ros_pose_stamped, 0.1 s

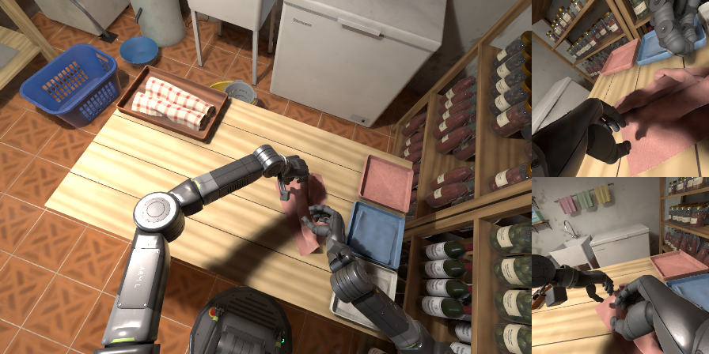R 497 -4 142, 26 71 -65, 94 -35 0, 20, tips 15 29 124, 21 64 125, 4 65 125, -13 65 122, -28 66 109. L 625 69 43, 2 -2 -100, -63 78 -3, 24, tips 15 -27 124, 21 -66 126, 4 -66 125, -13 -67 121, -27 -69 109. Base. Camera 259 119 858, 39 5 -92, 35 -93 9
right_pose: {position: {x: 0.4972, y: -0.0042, z: 0.1419}, orientation: {x: -0.745, y: -0.518, z: -0.344, w: 0.240}}
right_gripper: {position: 0.0202}
right_thumb: {thumb_x: 0.0151, thumb_y: 0.0292, thumb_z: 0.1242}
right_index: {index_x: 0.0209, index_y: 0.0641, index_z: 0.1251}
right_middle: {middle_x: 0.0041, middle_y: 0.0646, middle_z: 0.1250}
right_ring: {ring_x: -0.0126, ring_y: 0.0648, ring_z: 0.1218}
right_little: {little_x: -0.0278, little_y: 0.0665, little_z: 0.1094}
left_pose: {position: {x: 0.6248, y: 0.0694, z: 0.0428}, orientation: {x: -0.331, y: 0.943, z: -0.014, w: 0.006}}
left_gripper: {position: 0.0241}
left_thumb: {thumb_x: 0.0151, thumb_y: -0.0272, thumb_z: 0.1244}
left_index: {index_x: 0.0211, index_y: -0.0662, index_z: 0.1256}
left_middle: {middle_x: 0.0037, middle_y: -0.0664, middle_z: 0.1254}
left_ring: {ring_x: -0.0125, ring_y: -0.0669, ring_z: 0.1214}
left_little: {little_x: -0.0272, little_y: -0.0686, little_z: 0.1095}
base: {forward: 0.0000, left: 0.0000, turn_left: 0.000}

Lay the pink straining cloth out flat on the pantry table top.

right_pose: {position: {x: 0.4817, y: -0.0179, z: 0.1145}, orientation: {x: -0.769, y: -0.575, z: -0.233, w: 0.151}}
right_gripper: {position: 0.0205}
right_thumb: {thumb_x: 0.0149, thumb_y: 0.0291, thumb_z: 0.1242}
right_middle: {middle_x: 0.0040, middle_y: 0.0653, middle_z: 0.1249}
right_little: {little_x: -0.0276, little_y: 0.0662, little_z: 0.1094}
left_pose: {position: {x: 0.6249, y: 0.0693, z: 0.0427}, orientation: {x: -0.331, y: 0.943, z: -0.013, w: 0.006}}
left_gripper: {position: 0.0239}
left_thumb: {thumb_x: 0.0148, thumb_y: -0.0267, thumb_z: 0.1243}
left_index: {index_x: 0.0212, index_y: -0.0667, index_z: 0.1256}
left_middle: {middle_x: 0.0037, middle_y: -0.0665, middle_z: 0.1254}
left_ring: {ring_x: -0.0125, ring_y: -0.0670, ring_z: 0.1214}
left_little: {little_x: -0.0273, little_y: -0.0684, little_z: 0.1095}
